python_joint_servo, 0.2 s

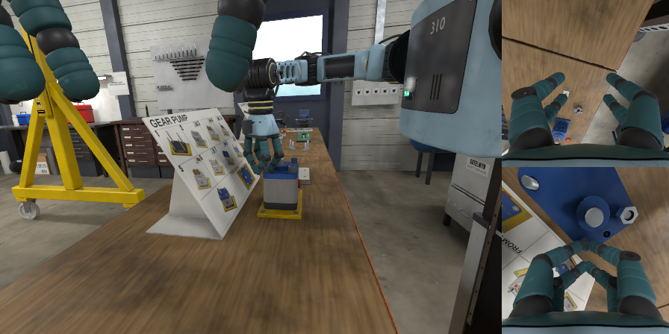R joints 93 40 -96 114 -90 85 113, 413 -107 124, 0 0 -100, -77 63 -1, 4, tips 18 -10 129, 19 10 129, -19 4 130, -19 -3 129. L joints 121 81 -93 110 -75 114 -131, 379 376 310, 0 0 -100, -96 -27 0, 57, tips 18 37 131, 19 -36 131, -19 -37 131, -19 37 131. Torso joints 754. Base. Camera 311 475 294, 21 -94 -27, -98 -21 -5
right.servo_j([1.618, 0.695, -1.677, 1.983, -1.574, 1.488, 1.973])
right.gripper.move(0.004)
right.move_thumb(0.018, -0.010, 0.129)
right.move_index(0.019, 0.010, 0.129)
right.move_middle(-0.019, 0.004, 0.130)
right.move_ring(-0.019, -0.003, 0.129)
left.servo_j([2.114, 1.405, -1.615, 1.927, -1.301, 1.998, -2.289])
left.gripper.move(0.057)
left.move_thumb(0.018, 0.037, 0.131)
left.move_index(0.019, -0.036, 0.131)
left.move_middle(-0.019, -0.037, 0.131)
left.move_ring(-0.019, 0.037, 0.131)
torso.move(0.754)
base.move(0.000, 0.000, 0.000)

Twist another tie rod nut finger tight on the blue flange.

right.servo_j([1.615, 0.702, -1.674, 1.985, -1.579, 1.484, 2.134])
right.gripper.move(0.000)
right.move_thumb(0.018, 0.010, 0.118)
right.move_index(0.019, -0.019, 0.110)
right.move_middle(-0.019, -0.025, 0.108)
right.move_ring(-0.019, 0.025, 0.108)
left.servo_j([2.115, 1.405, -1.614, 1.926, -1.301, 1.998, -2.289])
left.gripper.move(0.058)
left.move_index(0.019, -0.037, 0.131)
